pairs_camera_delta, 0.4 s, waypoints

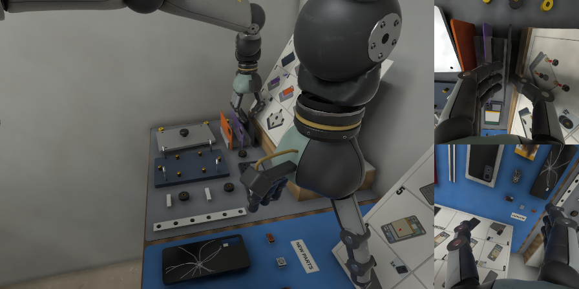R 113 108 331, 5 85 53, -57 -41 71, 126, tips 0 -75 145, 23 74 147, 0 74 147, -23 74 147. L 102 -99 873, 5 85 52, 98 -14 13, 14, tips 0 17 145, 23 -15 147, 0 -15 146, -23 -15 147. Base. Camera 464, -5 -85 -53

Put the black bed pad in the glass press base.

R: position x=+0 y=+0 z=+0 thumb thumb_x=+0 thumb_y=+0 thumb_z=+0 index index_x=+0 index_y=+0 index_z=+0 middle middle_x=+0 middle_y=+0 middle_z=+0 ring ring_x=+0 ring_y=+0 ring_z=+0 | L: position x=+0 y=+6 z=+4 rotation rx=+0.0 ry=+0.0 rz=-0.1 grip=-7 thumb thumb_x=+0 thumb_y=-5 thumb_z=+0 index index_x=+0 index_y=+5 index_z=+0 middle middle_x=+0 middle_y=+4 middle_z=+0 ring ring_x=+0 ring_y=+5 ring_z=+0 | base forward=+0 left=+0 turn_left=+0.0
